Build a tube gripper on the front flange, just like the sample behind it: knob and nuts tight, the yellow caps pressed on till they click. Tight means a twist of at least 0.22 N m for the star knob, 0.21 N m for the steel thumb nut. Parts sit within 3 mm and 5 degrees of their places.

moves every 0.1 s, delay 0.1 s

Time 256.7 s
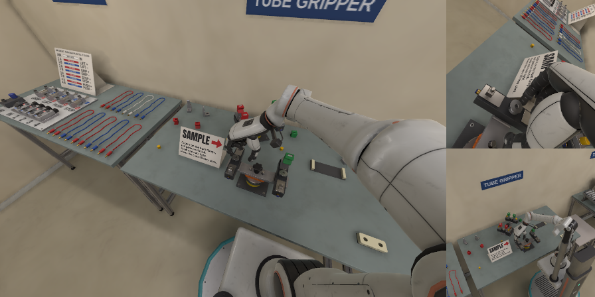C549 R521625345506600497408506538038t522528677i521611678m509562605r486557593l470555584e548532239

R514500495i501495500
R511501489
R506500483
R500500479i501497499
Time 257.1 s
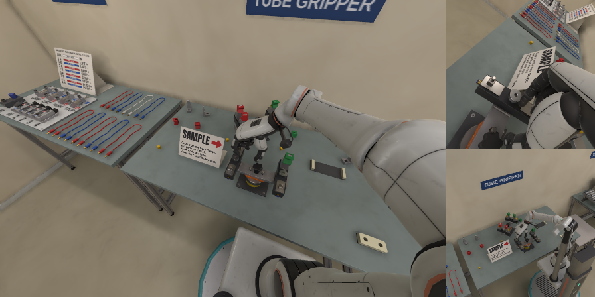C549 R527625344505600498408506539036t522528677i521608679m509562605r486557593l470555584e548532238

R492500478i502496499
R485500479
R481501487i501507501
R481501496i500509502
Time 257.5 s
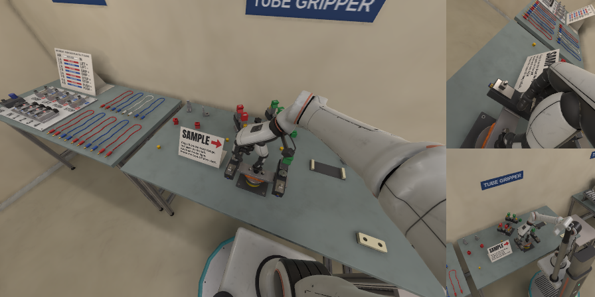C549 R526625337505600499408505539031t522528677i522597676m509562605r486557593l470555584e548532230

R485501505i499510502
R490501511i499507501
R496500516
R501500519
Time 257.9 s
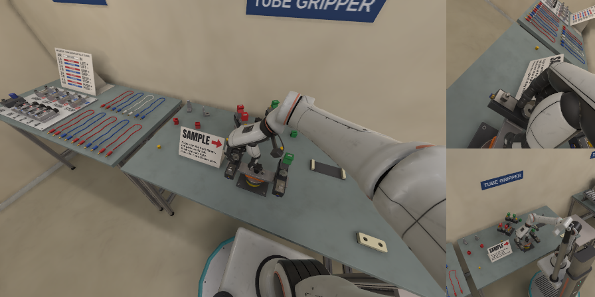C549 R519625338506600497408507538035t522528677i523605678m509562605r486557593l470555584e549532232

R508501519i498501500
R513500516i499498500
R516499509i499496500
R517499503i500496500
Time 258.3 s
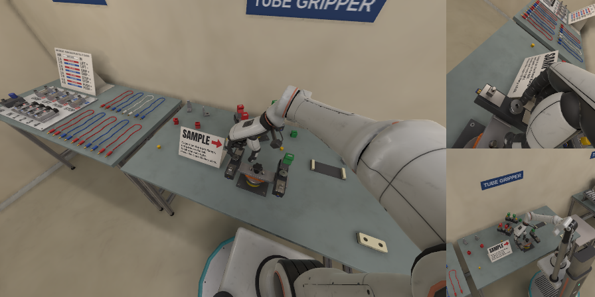C549 R521626345506600497408506538037t522528677i521610679m509562605r486557593l470555584e549532239

R515498495i500496499
R512499488
R506499483
R499499479
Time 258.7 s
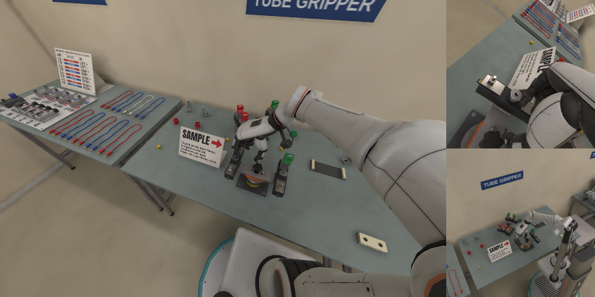C549 R528625344505600498408506539036t522528677i520607678m509562605r486557593l470555584e548532238

R491500477i502498501
R486501480i502503501
R483501488i501507502
R483501496i500508501
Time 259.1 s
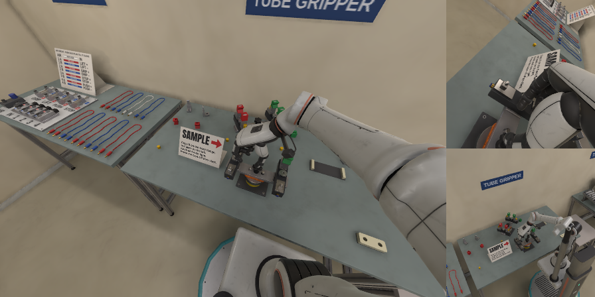C549 R526625336505600499408505539031t522528677i522599677m509562605r486557593l470555584e548533229

R486501505i500508501
R490500512i499506500
R495500518
R499499521i498503500
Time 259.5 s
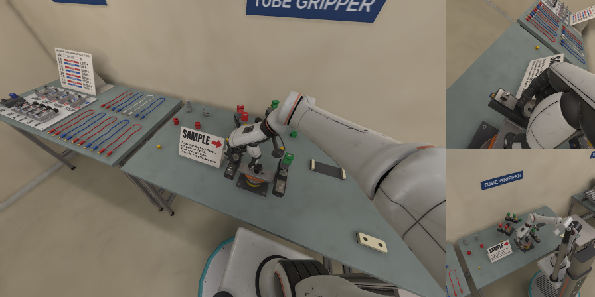C549 R520625337506600498408507538035t522528677i523605679m509562605r486557593l470555584e549532232

R501499515i498499500
Ri499497500
Ri500497500
Ri500497499
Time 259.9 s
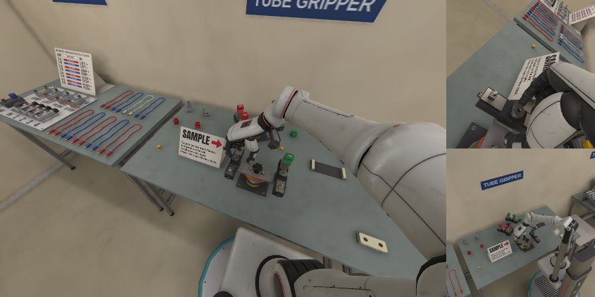C549 R519625343506600497408507538036t522528677i521609679m509562605r486557593l470555584e549532237

R502500500i500496499
R507499505
R513498510i501495500
R517499509
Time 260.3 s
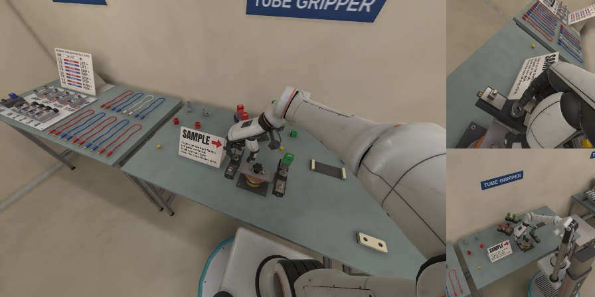C549 R520625344506600498408506538036t522528677i521608678m509562605r486557593l470555584e549532238

R517500503
R514500494i500497500
R511500488i500501500
R505499484
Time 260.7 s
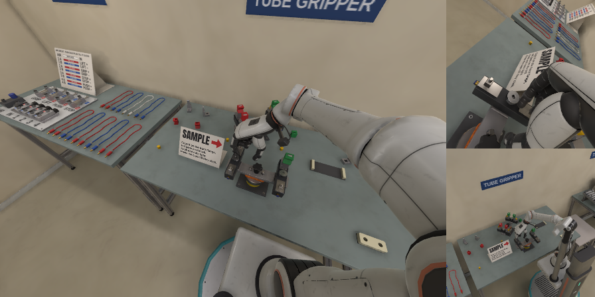C549 R526625346505600498408506538034t522528677i522604678m509562605r486557593l470555584e548532240

R499500481i500501500
R492500480
R486499481i501505501
R482500488i500510501
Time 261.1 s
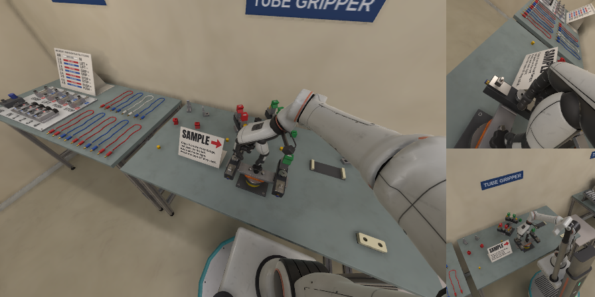C549 R527625339505600499408506539031t522528677i521597677m509562605r486557593l470555584e547532232

R482502496i499513501
R483501505i499516502
R487501512i498515502
R494501518i498510501
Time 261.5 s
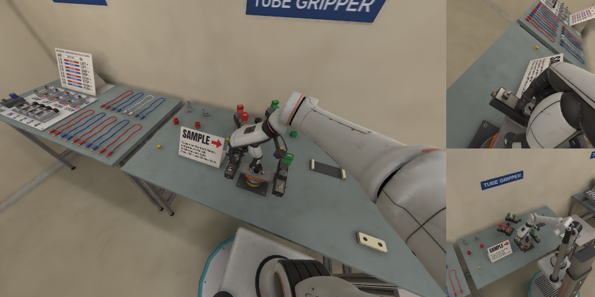C549 R520625337506600498408506538034t522528677i523603678m509562605r486557593l470555584e548532231

R501500520i499502500
R507500517i500495499
R512500514i500493499
R516499508
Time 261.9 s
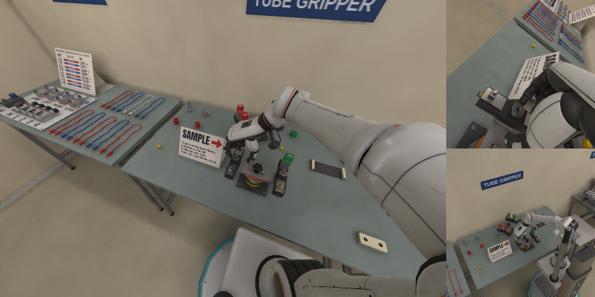C549 R520625344506600497408507538038t522528677i521611678m509562605r486557593l470555584e549532238

R517499501i500497500
R515499493
R511500488
R506500484
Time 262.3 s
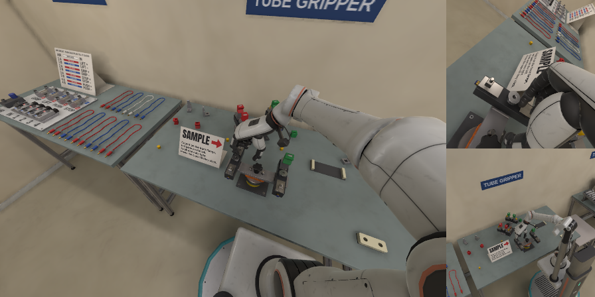C549 R526625345505600498408506538036t522528677i521607678m509562605r486557593l470555584e548532239

R500500481i501498500
R493499480
R486499481i502501501
R482500487i501507501
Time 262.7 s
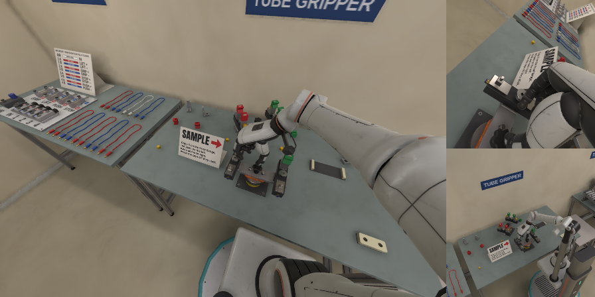C550 R528625340506600499408506540032t521528677i520600677m509562605r486557593l470555584e547532232

R481501495i500510502
R483501505i500513502
R488501513i499513501
R495501518i498510500
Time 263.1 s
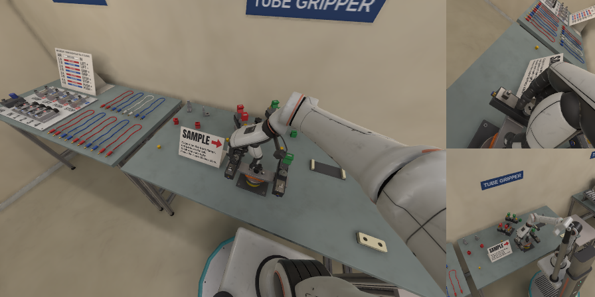C549 R520625337506600498408506539033t522528677i523602678m509562605r486557593l470555584e548532231

R501500520
R506500519i498500500
R510499515i499497500
R514499509i500495500
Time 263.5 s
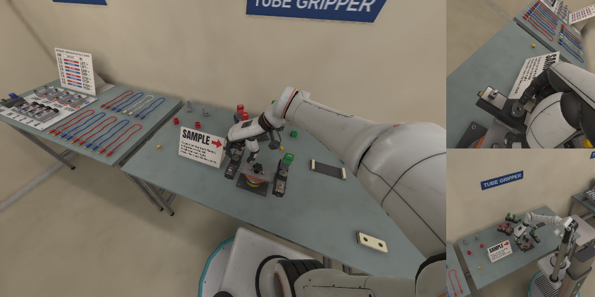C549 R519626343506600497408507538038t522528677i521612678m509562605r486557593l470555584e549532239

R517499503i501495500
R515500494
R511500488
R506499483
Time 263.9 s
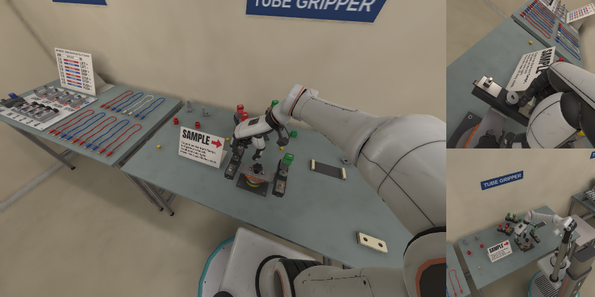C549 R526626346505600498408506538035t522528677i522606678m509562605r486557593l470555584e548532240

R500499480i500498500
R492499479
R484499477i502500500
R481499486i501508501
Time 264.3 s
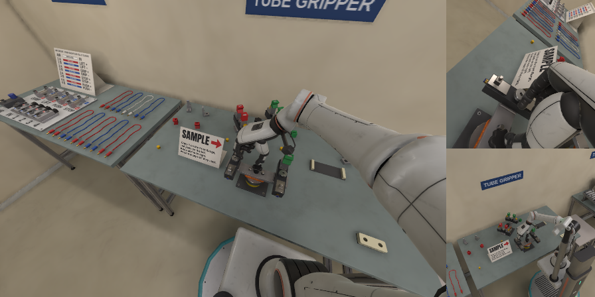C550 R527625339506600499408506540031t521528677i521598677m509562605r486557593l470555584e547532232

R481500496i500511501
R484500506i499513501
R489500513i499512501
R495500520i498509501
